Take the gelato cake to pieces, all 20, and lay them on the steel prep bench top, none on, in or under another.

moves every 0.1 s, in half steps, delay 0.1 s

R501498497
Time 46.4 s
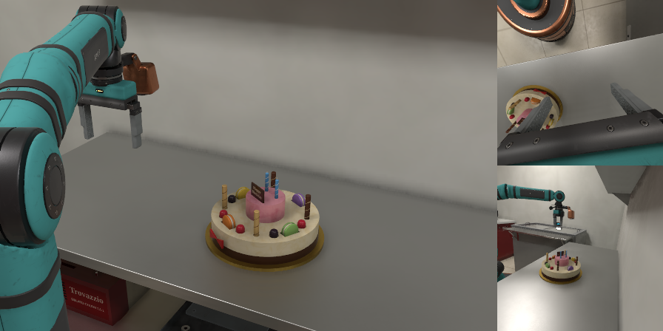C525 R429607508500600500408500539110

E502510
E506535
E512568
E516593
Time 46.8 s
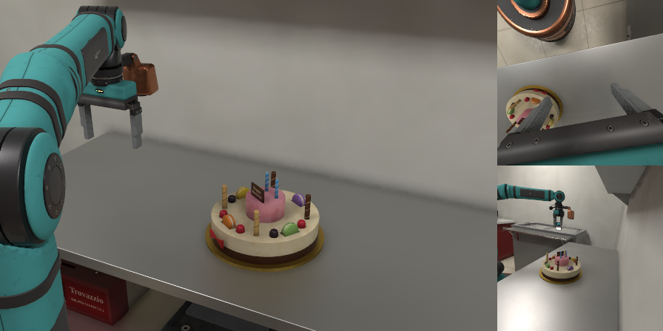C525 R429607508500600500408500539110

E518601
E516588
E510557
hold
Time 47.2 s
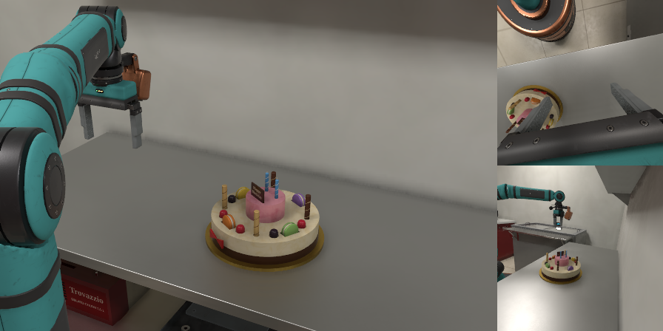C525 R429607508500600500408500539110

hold
hold
hold
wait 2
R530500505500500500460
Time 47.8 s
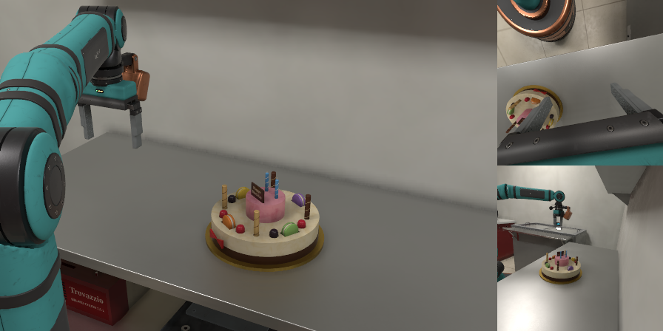C525 R429607508500600500408500539110

R566504512500500500460
R602510520500500500460
R620512523500500500460
R630514526500500500462
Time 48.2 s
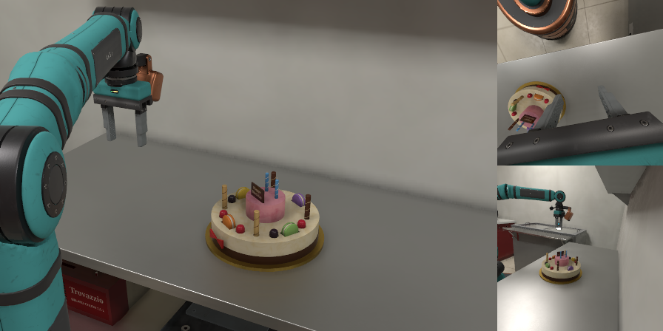C525 R439608510500600500408500539058

R633516527
R633518527
R633518527
R635520526501500497500
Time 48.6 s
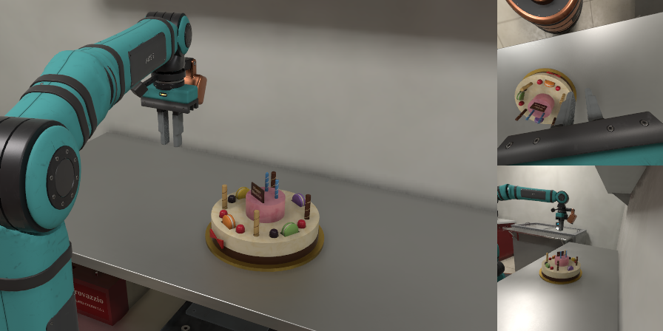C525 R465611516499600500408499539020

R633524527
R633526527
R631530527
R628536526
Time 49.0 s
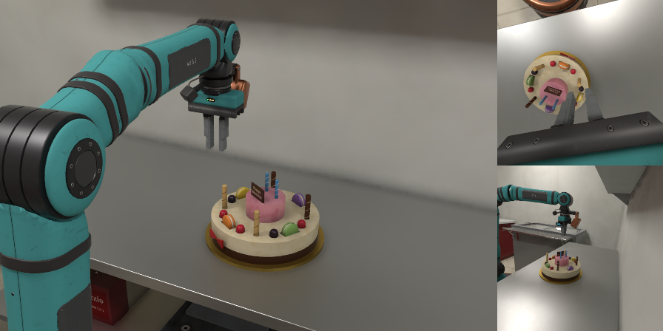C525 R486615520499600500408499539020

R621544525
R595548519
R565546514
R533530506
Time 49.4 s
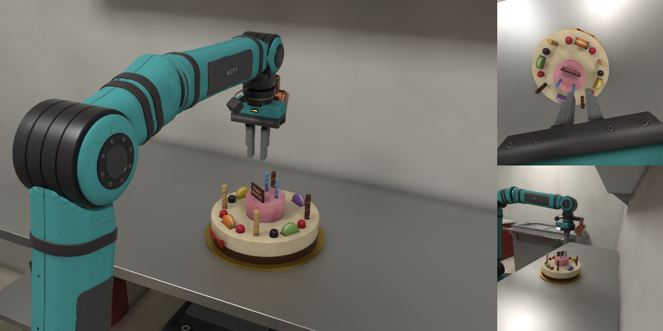C525 R509624525499600500408499539020

hold
hold
hold
hold
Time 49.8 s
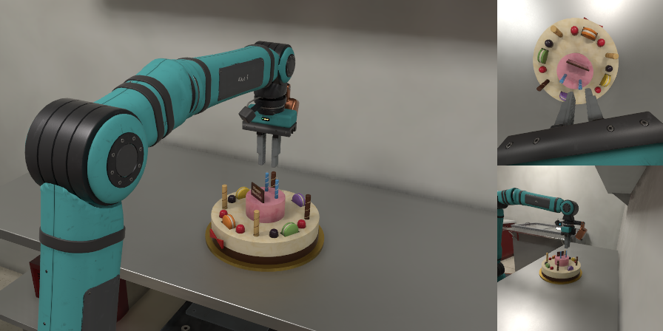C525 R512627526500600500408500539020

hold
hold
R497496499
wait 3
R499514498
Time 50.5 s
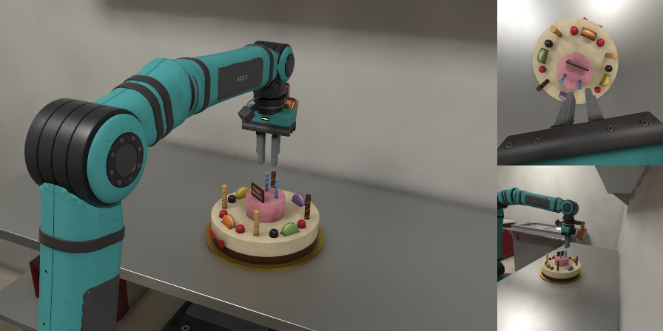C525 R511627526500600500408500539020

R500532500
R500544500
R498542501500500500496
R497528499
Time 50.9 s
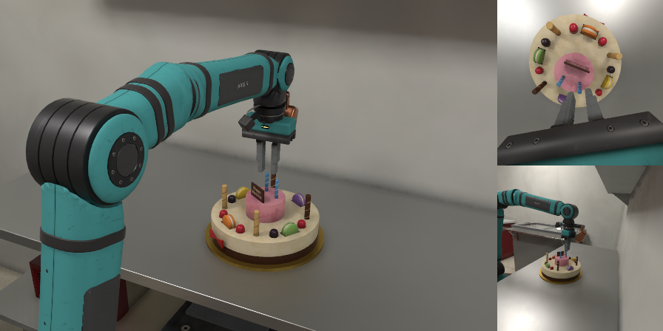C525 R511632526500600500408500539020

R499514498500500500496
R499502498
R499498498500500500497
hold
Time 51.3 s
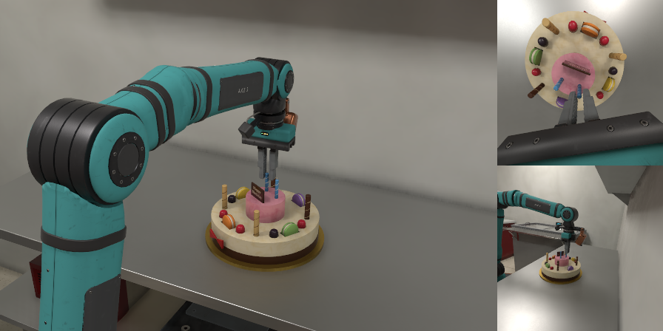C525 R511635526500600500408500539008

R499498498502500499497
hold
hold
R499496498500500500500
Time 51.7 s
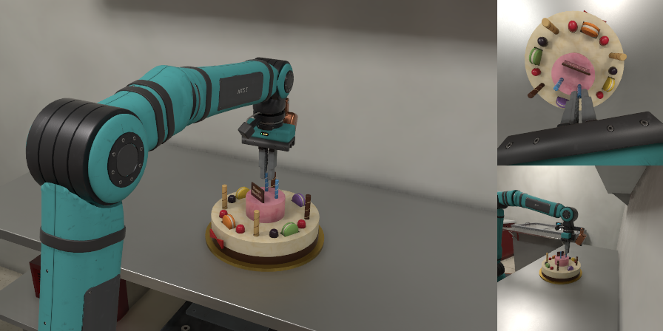C525 R511635526500600500408500539007

hold
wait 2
R497486499
R497474499
R497462499
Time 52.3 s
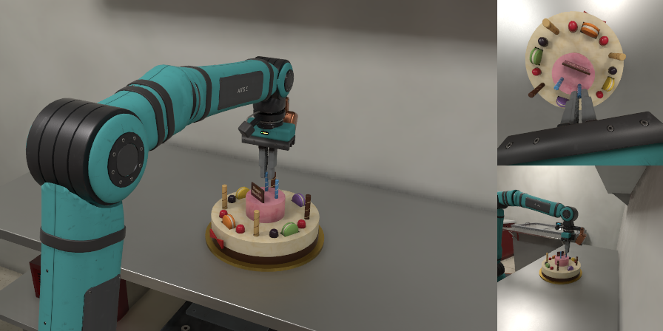C525 R511633526500600500408500539007

R499460498
R500472500
hold
R499496498
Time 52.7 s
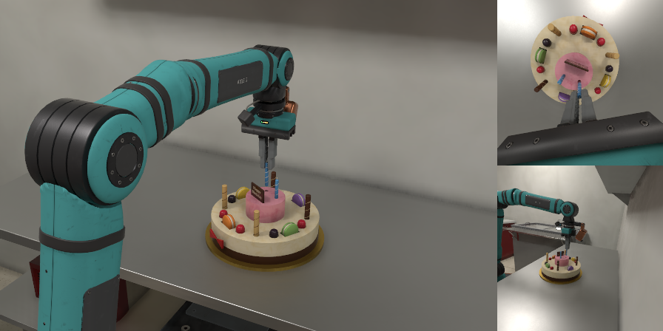C525 R511629526500600500408500539007

hold
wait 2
R470492506502500499500
R440490512506500498500
R413490519518500492500
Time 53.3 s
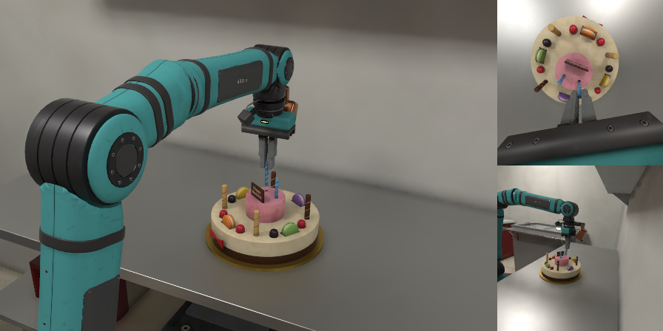C525 R509628527500600501408500539007

R403494523530502488500
R404500525539502484500
R409510526542502482500
R414522524542502482500
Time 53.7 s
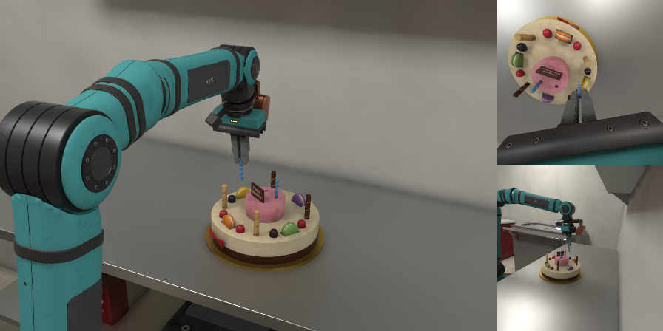C525 R494628531507599515408500540007

R419532520545502483500
R427544517545502483500
R433554512545502482500
R445564509542500481500
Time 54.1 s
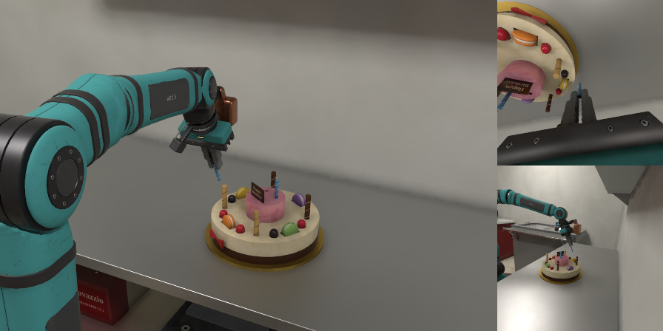C525 R480633535518590539409500541007

R454570505542500481500
R466572502538500483500
R475570498534500487500
R480566496526500490500
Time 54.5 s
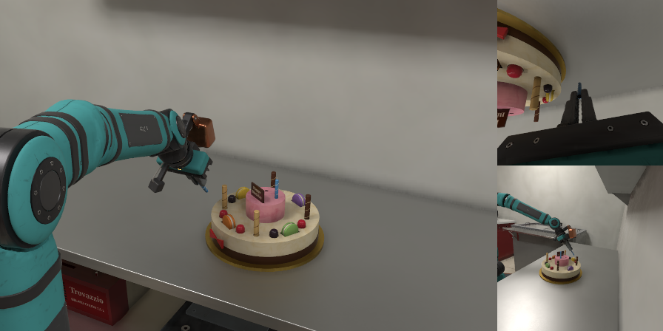C525 R471647536529573562409501542007

R485566492519500493500
R489566490
R491558486
R492550484
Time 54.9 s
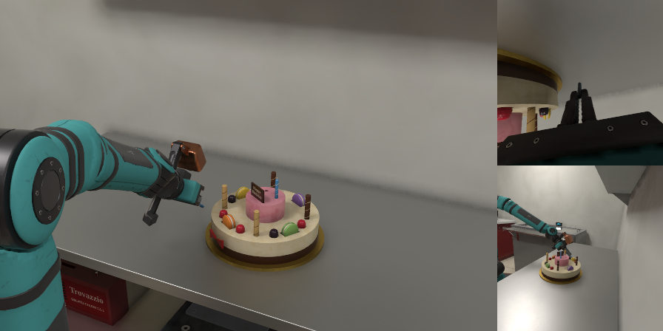C525 R468658536532565569409500542007

R492542482
R495536485
R498524492
R500510496500500500512
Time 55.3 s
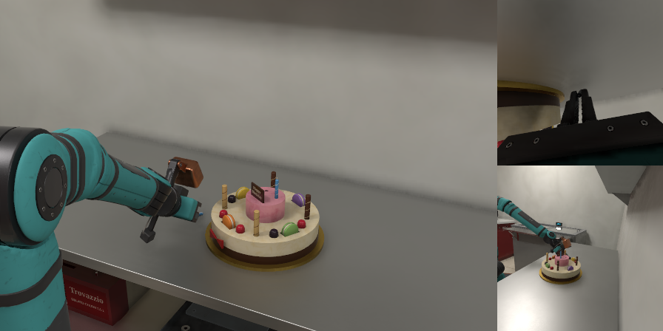C525 R467667533532564569409500542007

hold
hold
R499498498
hold
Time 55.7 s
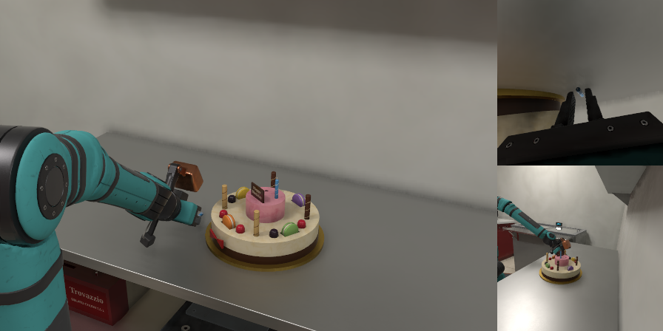C525 R467668533532565569409500542019

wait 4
R501496497
hold
hold
R502498499
hold
hold
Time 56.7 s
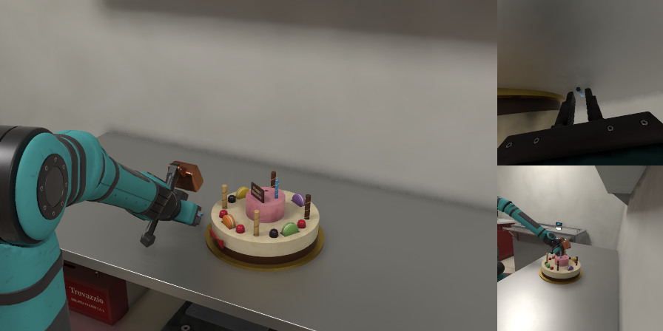C525 R467668533532565569409500542019

R501468497
R503438497496500502500
R506416495491500504500
R507414492485500507500
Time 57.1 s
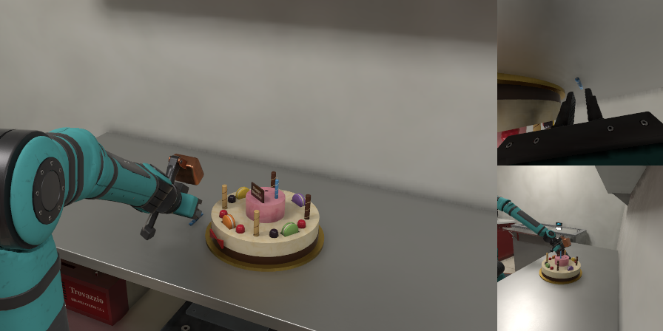C525 R468661532532565568409500542019

R510414493482500508500
R515402491475500512500
R523390487467500515500
R534384484462500518500
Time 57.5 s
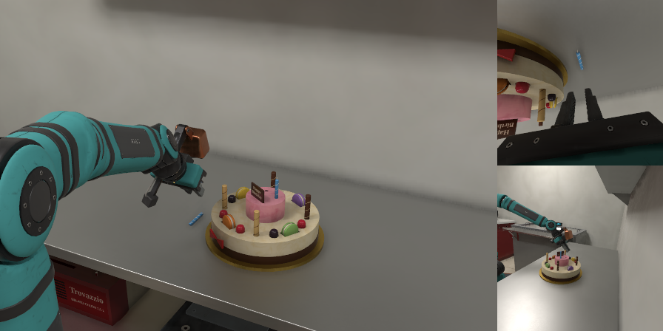C525 R471643531527577557410500543019

R546388481462498518500
R562398477462500518500
R579408475460500518500
R595426472460500518500
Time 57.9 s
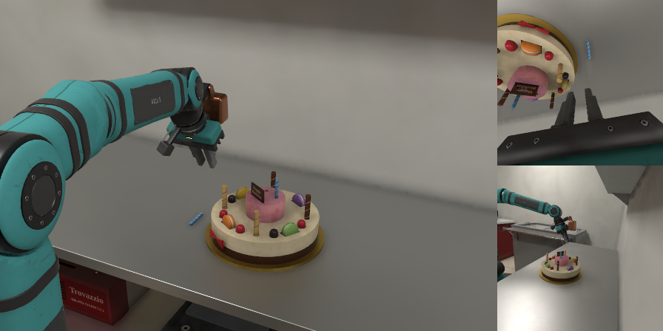C525 R479626528518590540409500542019

R608444468460500518500
R618470464460502518500
R622492465461502515500
R619520468465502514500
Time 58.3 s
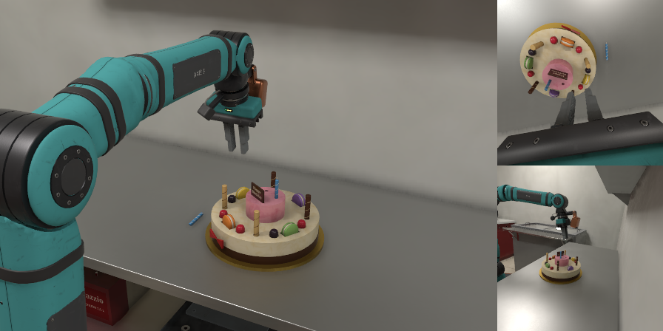C525 R500617522506599515409499542019

R608540471470500511500
R581552476479500507500
R552550483
R525532491
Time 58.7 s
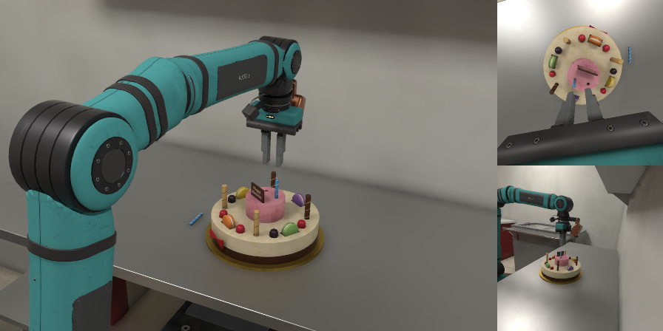C525 R516625518499600501409499542019

hold
hold
R499500498
R499500498
hold
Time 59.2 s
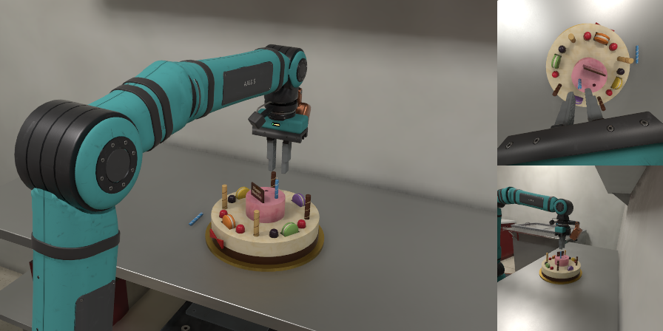C525 R517627518500600500409500542019

hold
hold
R497498499
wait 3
R499516498500502500500
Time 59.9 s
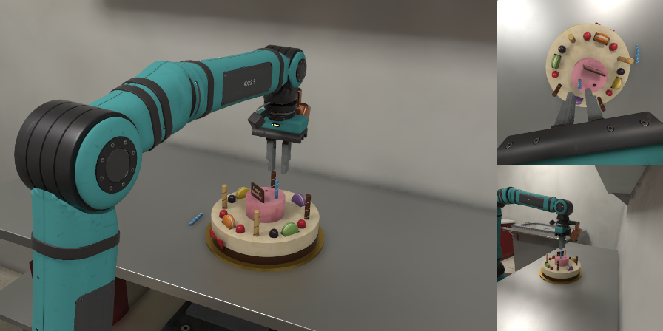C525 R517627518500600500409500542019

R497532499
R497542499
R497538499500500500496
R499526498
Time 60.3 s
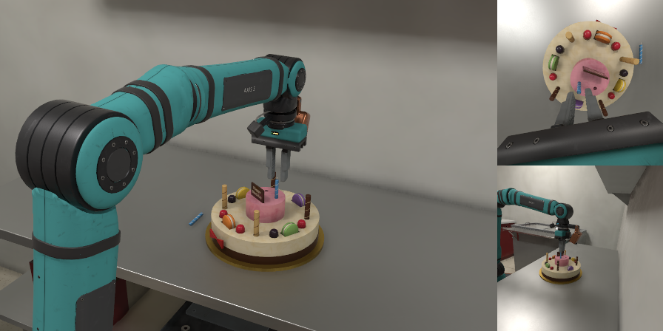C525 R517634518500600500410500543015

R499514498500500500496
hold
R499498498500500500497
hold
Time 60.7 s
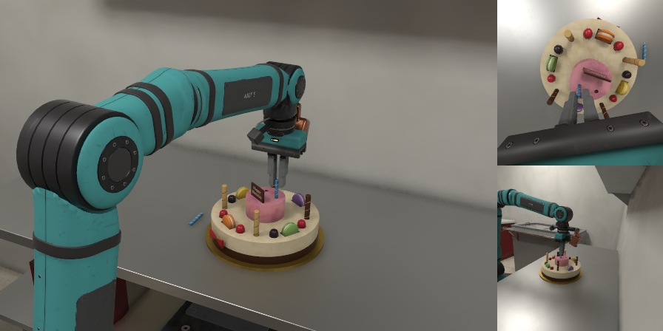C525 R517636518500600500409500543008

R499498498500500500497
hold
R499496498
R499484498
R496472497
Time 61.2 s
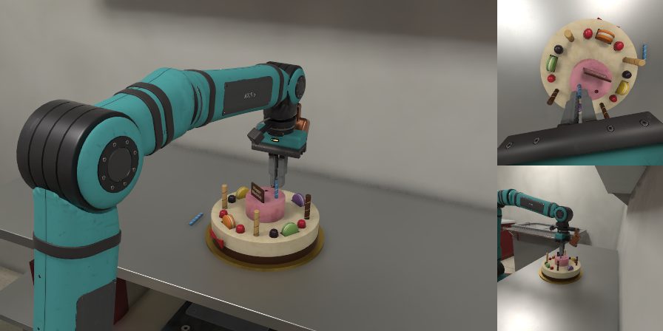C525 R517636518500600500409500543007

R496462497
R497460499
R499470498
hold
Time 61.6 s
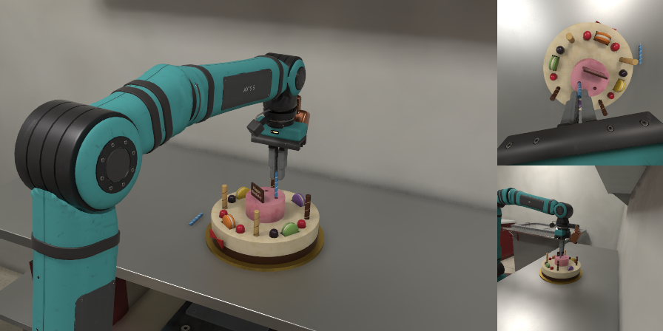C525 R517629518500600500409500543007

hold
hold
hold
R475494518501500497500
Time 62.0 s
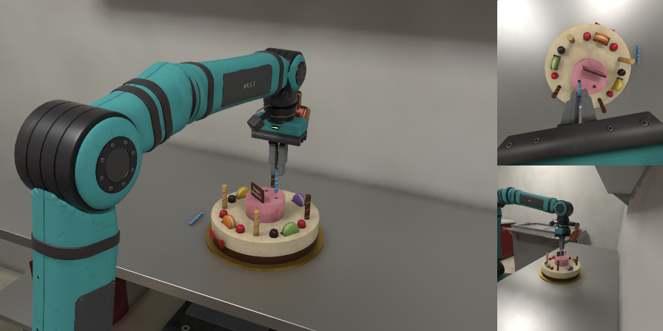C525 R517628517500600500409500543007

R448490540505500496500
R421490563516498492500
R409494574527498487500
R404498578536500483500
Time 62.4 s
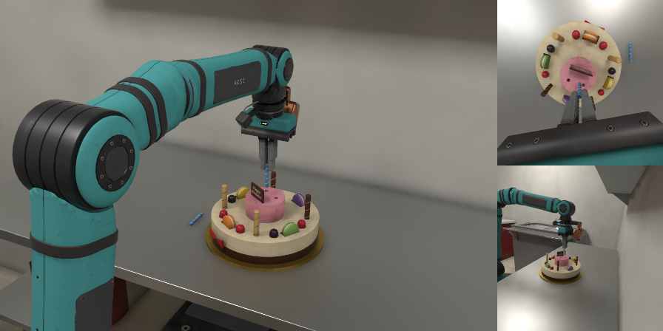C525 R507628525503600505409501542007

R404502579542500481500
R408512578544500482500
R409520575546500481500
R413532569546500481500
